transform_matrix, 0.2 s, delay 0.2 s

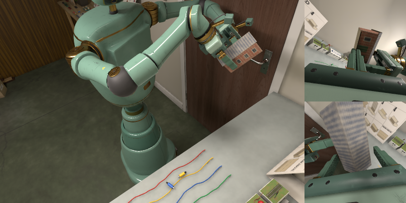R 548 10 1302, 53 37 -76, 56 -83 -2, 96. L 561 88 1299, 55 -84 0, -53 -35 77, 1. Base. Camera 726 -659 1737, -48 56 -68, 83 55 -13
right matrix: 0.640 0.560 0.526 0.548 0.419 -0.829 0.372 0.010 0.644 -0.018 -0.765 1.302; gripper: 0.096
left matrix: 0.643 -0.533 0.550 0.561 0.424 -0.351 -0.835 0.088 0.638 0.770 0.000 1.299; gripper: 0.001
base: 0.000 0.000 0.000

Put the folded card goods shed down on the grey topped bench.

right matrix: 0.637 0.559 0.531 0.552 0.420 -0.829 0.369 0.012 0.647 -0.012 -0.763 1.297; gripper: 0.082
left matrix: 0.644 -0.533 0.549 0.560 0.423 -0.350 -0.836 0.087 0.638 0.770 0.000 1.299; gripper: 0.000
